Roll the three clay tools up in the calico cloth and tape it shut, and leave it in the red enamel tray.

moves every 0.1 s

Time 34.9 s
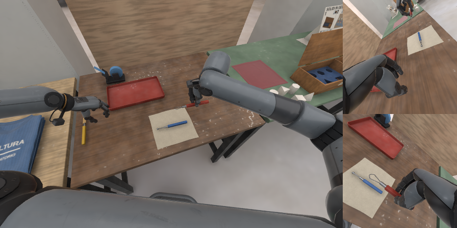C554 R529615351508596473473528592009t516532623i525558624m506558624r486543556e603570286 L420622335500600501425501434033t517478624i526429625m506429625r487460567e380521253 E506554

R474516502496501499500 L466508496499515500500
R474517500495501498500 L466509496499515500500
R476518499495500498500 L467512496499514500500
R479519499496500499500e481504510 L469513497500513500500
R482520500496501499500 L472515496500513500500
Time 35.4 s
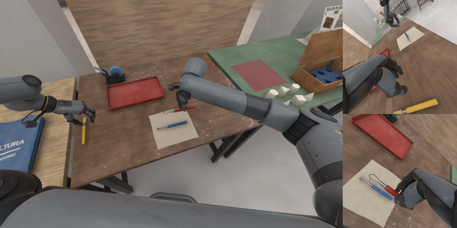C554 R516625350511593464474537589009t516532623i525558624m506558624r486543556e591574293 L402627333501600500410501456033t517478624i526429625m506429625r487460567e379525257 E506554

R483520501497501499500 L474516495499512500500
R485520501497501499500t501510498 L478518496499508500500
R489520500496501499500 L482520497500504501500
R493520499497501499500 L486522498500501501500
R497520499497500499500 L491523499
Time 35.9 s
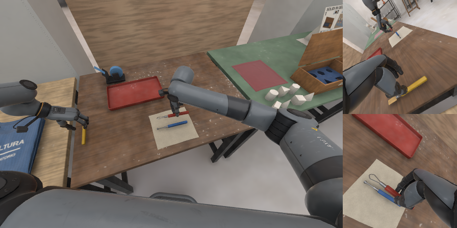C554 R508636351512590457477544587010t516532624i525558624m506558624r486543556e582577295 L391638332501600500405500468033t517478624i526429625m506429625r487460567e379532263 E506554

R499514499 L496517500
R500505500
hold
L500499499
hold
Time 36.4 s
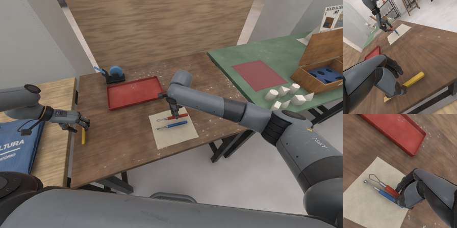C554 R508639350513589456477546586010t516532624i525558624m506558624r486543556e580578296 L390642332500600499405500468033t517478624i526429625m506429625r487460567e378535265 E506554

R500500500
R500501500
R499503500 L500502499
R499506499 L501504499
R499508498 L501506499
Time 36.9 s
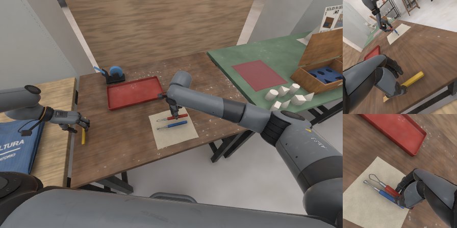C554 R508641350513589456477546586010t516532624i525558624m506558624r486543556e580579295 L390643331500600499405500467033t517478624i526429625m506429625r487460567e378536265 E506554

R499509499 L500508499
R499510499500499500500 L500508499e501502505
R499511499 L501508499
R500511499 L501508500
R501510499 L501508498
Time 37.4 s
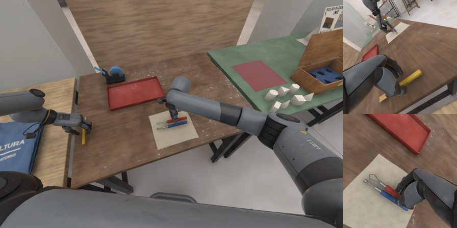C554 R507647350513589456476546586010t516532624i525558624m506558624r486543556e579581294 L390648331500600499405500467033t517478624i526429625m506429625r487460567e379538267 E506554

R500508499500499500500 L501507498
R499506499 L500505498
hold
hold
L500500500
